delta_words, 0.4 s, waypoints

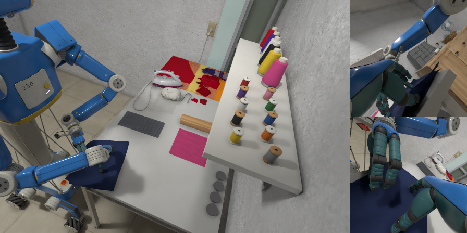R -212 902 577, 0 100 0, 13 0 99, 96, tips 15 -11 123, 21 104 125, 4 105 125. L -312 883 571, 44 70 -56, -44 71 55, 47, tips 15 -17 124, 21 -79 125, 4 -80 125. Base. Camera 917, 11 68 73, 99 -16 0

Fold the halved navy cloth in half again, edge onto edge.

R down 1 tipaway 0t500499500i500500500m501499501 L right 1 down 6 tipaway 0 open 11t500512501i500500500m500499500 B500500500
